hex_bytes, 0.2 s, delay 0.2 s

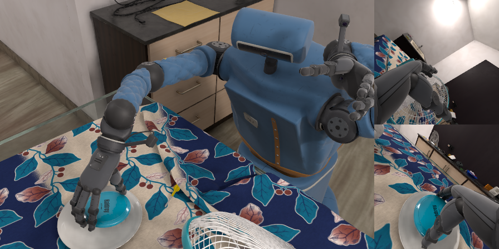R -191 685 551, 1 99 -11, -52 -9 -85, 96, tips 16 -15 121, 29 109 122, 6 110 123, -18 103 121. L 266 364 573, -79 -14 -60, -60 0 80, 96, tips 17 13 122, 29 -106 124, 6 -107 125, -18 -107 121. Camera 1501, 0 62 78, 100 0 0

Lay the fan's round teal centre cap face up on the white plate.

7FD8097FE80080080008D800800800800800800800800800800800800800800800800800800000800800800800800800800800800800800800
